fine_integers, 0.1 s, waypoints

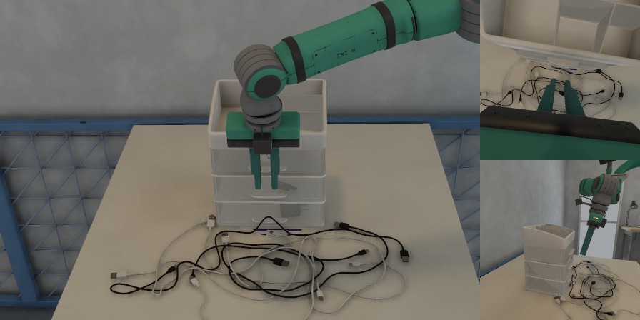R 253 753 163, 24 0 -97, 0 -100 0, 20. Camera -797 679 905, 83 10 -55, 8 -100 -5
25261,75299,16295,-31139,-15,-3838,2033

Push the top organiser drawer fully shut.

23890,75190,16700,-31197,32,-3830,2950
